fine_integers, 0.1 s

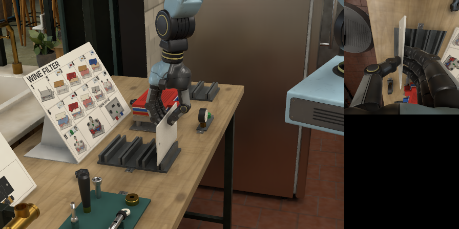R 542 203 142, 11 3 -99, 94 32 11, 0, tips 0 -12 175, 30 8 178, 0 8 178, -30 9 178. Camera -209 1205 684, 54 -74 -39, -81 -58 -2
54234,20265,14205,17913,24914,1358,0,0,-1184,17530,3034,834,17773,0,841,17790,-3034,860,17757

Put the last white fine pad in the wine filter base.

54319,20212,18990,17898,24912,1332,0,0,1634,15856,3034,-792,17005,0,-946,17031,-3034,-639,17020
